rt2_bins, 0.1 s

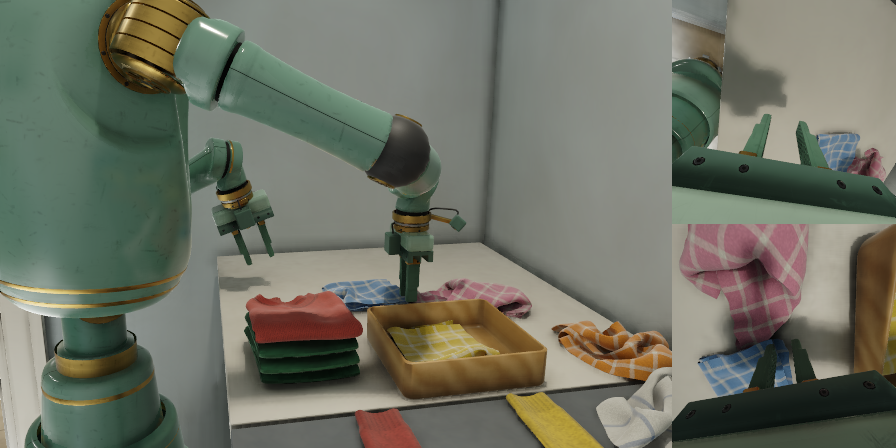R 505 -202 835, -1 0 -100, -40 -91 0, 22. L 344 68 870, 33 -3 -94, 86 -39 32, 36. Base. Camera -233 -977 1222, 58 78 -24, 81 -59 1

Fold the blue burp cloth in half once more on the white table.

0 128 128 129 131 130 117 191 128 128 128 128 128 128 171 128 128 128
